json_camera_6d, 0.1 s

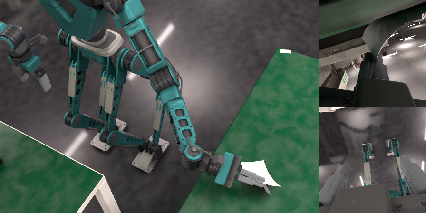R -426 -85 1498, 12 61 79, -84 -35 40, 94. L 291 218 1269, 93 33 -17, 35 -93 9, 6. Camera 1980, -12 -61 -79
{"right": {"position": [-0.426, -0.085, 1.498], "rotation": [-0.522, 0.713, -0.469, -0.844, -0.353, 0.403], "gripper": 0.094}, "left": {"position": [0.291, 0.218, 1.269], "rotation": [0.133, 0.141, 0.981, 0.345, -0.934, 0.088], "gripper": 0.006}}

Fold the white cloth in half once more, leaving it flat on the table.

{"right": {"position": [-0.426, -0.085, 1.498], "rotation": [-0.522, 0.713, -0.469, -0.844, -0.353, 0.403], "gripper": 0.094}, "left": {"position": [0.291, 0.218, 1.272], "rotation": [0.127, 0.185, 0.974, 0.344, -0.930, 0.132], "gripper": 0.000}}
